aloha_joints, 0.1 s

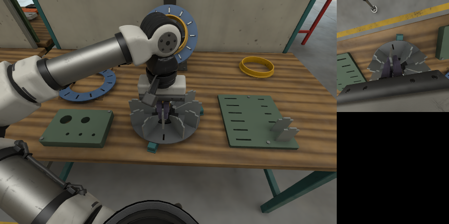R joints -53 105 65 128 63 99 116, 560 -89 146, 0 0 -100, 29 96 0, 5. Torso joints 550. Base. Camera 247 -21 501, 66 -18 -73, -26 -97 0
[-0.922, 1.827, 1.140, 2.242, 1.100, 1.729, 2.019, 0.04, 0.550, 0.000, 0.000, 0.000]

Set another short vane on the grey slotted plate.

[-0.927, 1.786, 1.207, 2.286, 1.171, 1.693, 2.021, 0.00, 0.550, 0.000, 0.000, 0.000]
